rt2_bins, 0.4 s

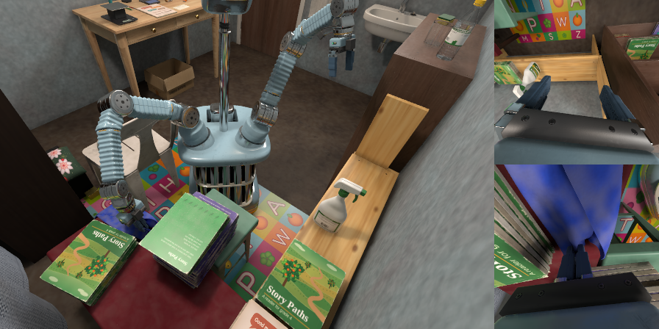R 545 -372 500, 18 25 -95, -82 57 0, 7. L 206 452 1011, 29 17 -94, -50 87 0, 94. Camera 1108 -85 1476, -66 14 -73, 13 99 7

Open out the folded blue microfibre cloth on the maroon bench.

0 128 138 179 141 119 127 239 128 128 128 128 128 128 0
